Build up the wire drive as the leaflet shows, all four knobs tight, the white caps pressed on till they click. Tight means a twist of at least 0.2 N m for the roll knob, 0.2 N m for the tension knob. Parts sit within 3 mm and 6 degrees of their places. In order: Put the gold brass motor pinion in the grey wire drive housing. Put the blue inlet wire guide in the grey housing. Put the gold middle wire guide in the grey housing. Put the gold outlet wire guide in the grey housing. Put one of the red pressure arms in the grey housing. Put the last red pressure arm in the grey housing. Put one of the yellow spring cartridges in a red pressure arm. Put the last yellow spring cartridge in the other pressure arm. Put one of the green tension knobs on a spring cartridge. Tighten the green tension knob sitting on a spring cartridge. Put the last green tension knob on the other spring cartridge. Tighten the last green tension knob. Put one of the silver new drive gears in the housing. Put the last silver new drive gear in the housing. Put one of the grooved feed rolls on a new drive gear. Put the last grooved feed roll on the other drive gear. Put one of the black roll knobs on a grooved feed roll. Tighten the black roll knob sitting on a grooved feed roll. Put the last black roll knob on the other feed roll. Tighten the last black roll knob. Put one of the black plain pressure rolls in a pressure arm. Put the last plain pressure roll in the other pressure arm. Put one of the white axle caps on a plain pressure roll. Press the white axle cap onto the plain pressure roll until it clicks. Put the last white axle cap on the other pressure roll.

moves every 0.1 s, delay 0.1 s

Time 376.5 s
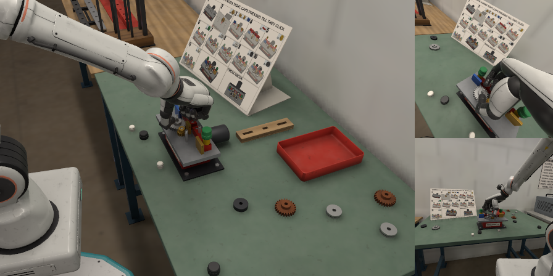C539 R482665473484597516567499574013t524542655i525592657m509561605r486557593l469555585e390554401

R493476498499500499500
R489470499498500498500
R481469510497501497500
R474473523495501496500
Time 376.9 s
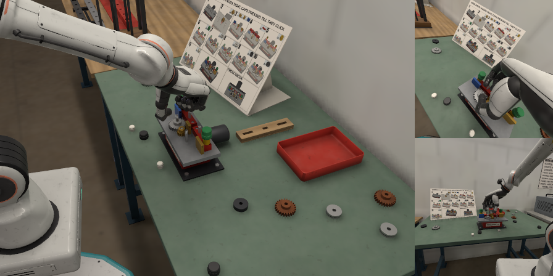C539 R479655473486598515568498574013t524542655i525592657m509561605r486557593l469555585e382555397

R473482534495501496500
R477490540496501496500t499497500i499502500
R482498543496501496500i499503500
R486502543496502496500t500497500
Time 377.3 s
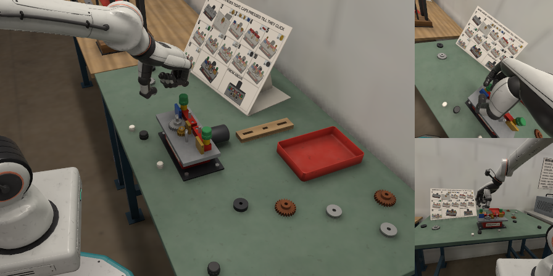C539 R469647486492599508569500572014t524541655i525592657m509561605r486557593l469555585e377556390

R486504544496502496500
R485504547497501495500
R485505546497501496500
R485506545497501496500
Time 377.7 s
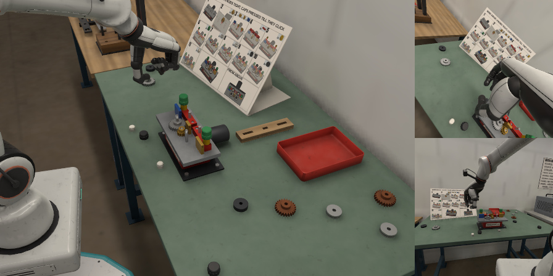C539 R463649506500600500571500571018t524539655i524595657m509561605r486557593l469555585e387554396

R486509544497501496500
R487512543497502496500
R489515542497502495500
R489517541496501495500
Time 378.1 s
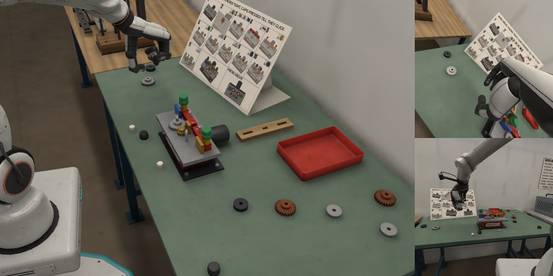C539 R458653526505600494573501569018t524539655i524595657m509561605r486557593l469555585e395555412

R488518541496501496500
R488519540497501496500
R490522539497501496500
R492525536497501496500
